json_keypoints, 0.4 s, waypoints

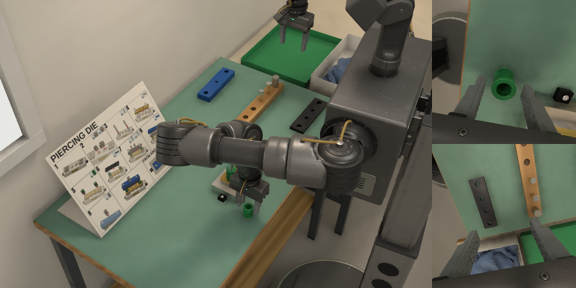R 391 -370 1157, 0 0 -100, 99 -16 0, 70. L 323 137 892, 0 0 -100, 99 -13 0, 49. Base. Camera -41 1043 2119, 33 -63 -70, -89 -45 -2
{"right": {"points": [390.5, -369.9, 1277.5, 346.2, -363.0, 1157.5, 434.9, -377.0, 1157.5]}, "left": {"points": [323.1, 136.5, 1012.3, 357.2, 132.1, 892.2, 288.6, 141.3, 892.4]}, "base": [0.0, 0.0, 0.000]}

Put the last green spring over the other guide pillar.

{"right": {"points": [390.6, -369.8, 1277.5, 346.2, -362.9, 1157.5, 434.9, -376.9, 1157.5]}, "left": {"points": [323.8, 137.5, 999.2, 357.9, 132.9, 879.1, 289.3, 142.0, 879.2]}}
